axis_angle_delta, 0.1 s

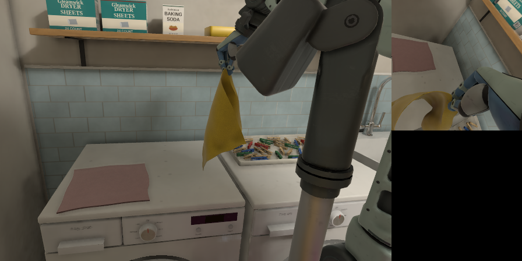R 622 171 1238, -5 -6 -100, 74 67 -8, 0, tips 11 34 104, 18 39 104, 3 42 106, -10 38 102, -23 40 92. Camera -96 398 1294, 93 -18 -31, -18 -98 3

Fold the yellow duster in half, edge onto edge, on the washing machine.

position: 0.0 0.0 0.0; rotation: 0.77 -0.38 0.52 0.1; thumb: 0.9 4.2 -3.1; index: -0.4 -2.5 -1.6; middle: 0.2 -1.5 -1.0; ring: 0.0 0.0 0.0; little: 0.0 0.0 0.0
